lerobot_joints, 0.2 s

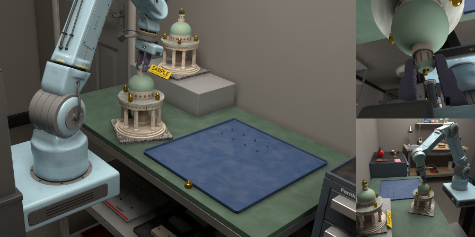R joints -17 25 6 101 -19 80 -1, 464 185 246, -26 0 -96, 0 -100 0, 24. Torso joints 529. Camera -429 -1001 729, 61 67 -42, 75 -66 5
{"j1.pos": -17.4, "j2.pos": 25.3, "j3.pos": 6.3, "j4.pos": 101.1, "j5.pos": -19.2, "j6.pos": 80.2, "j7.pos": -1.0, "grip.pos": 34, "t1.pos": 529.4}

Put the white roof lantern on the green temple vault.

{"j1.pos": -17.4, "j2.pos": 25.4, "j3.pos": 6.3, "j4.pos": 101.2, "j5.pos": -19.0, "j6.pos": 79.9, "j7.pos": -0.9, "grip.pos": 53, "t1.pos": 529.3}
